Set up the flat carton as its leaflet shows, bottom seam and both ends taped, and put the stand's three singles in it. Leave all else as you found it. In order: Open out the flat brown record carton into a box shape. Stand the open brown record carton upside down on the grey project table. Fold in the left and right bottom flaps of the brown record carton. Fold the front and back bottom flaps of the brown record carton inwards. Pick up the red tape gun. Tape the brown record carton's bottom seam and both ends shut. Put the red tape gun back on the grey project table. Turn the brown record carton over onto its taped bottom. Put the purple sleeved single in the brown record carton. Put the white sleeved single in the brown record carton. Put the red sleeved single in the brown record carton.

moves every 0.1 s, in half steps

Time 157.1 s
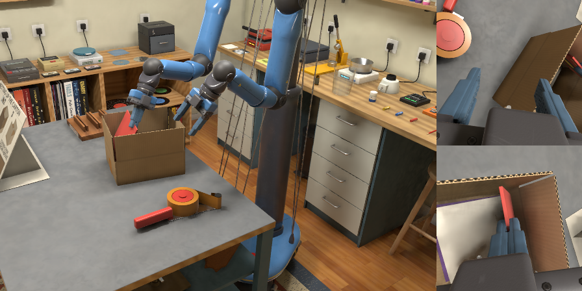C528 R431684620472582450419452466003e488653716 L480667594444582488431462562070e561661650

R494546499
R496538499
R498532498
R498522498
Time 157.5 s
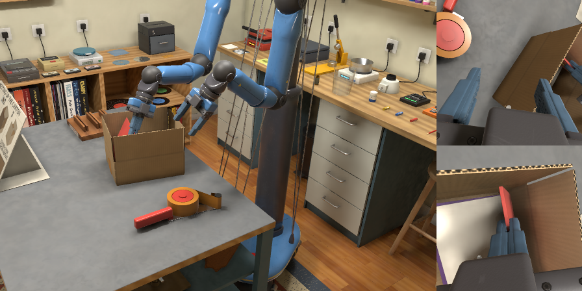C528 R430691620473583451418453466003e488653716 L480667594444582488431462562070e561661650

hold
hold
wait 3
R498508498
hold
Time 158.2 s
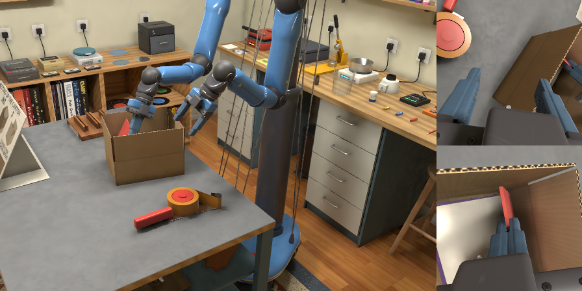C528 R429691619473583451418453466003e488653715 L480667594444582488431462562070e561661650

hold
hold
R500508500500500500540
R500508500500500500540
R500510500500500500540
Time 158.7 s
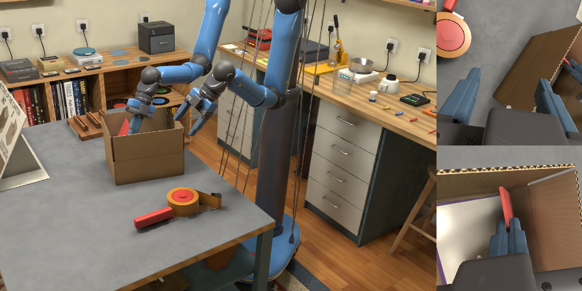C528 R429691619473583451418454466011e488653715 L480667594444582488431462562070e561661650

R500510500500500502540
R500510502500500502538
hold
hold
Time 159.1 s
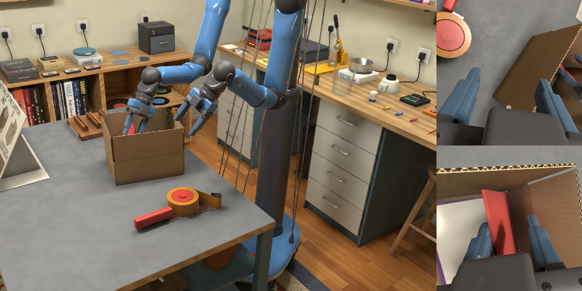C528 R429691619473583451419453466051e488653715 L480667594444582488431462562070e561661650

hold
hold
hold
R502514500500502502500
R502524500505506507500
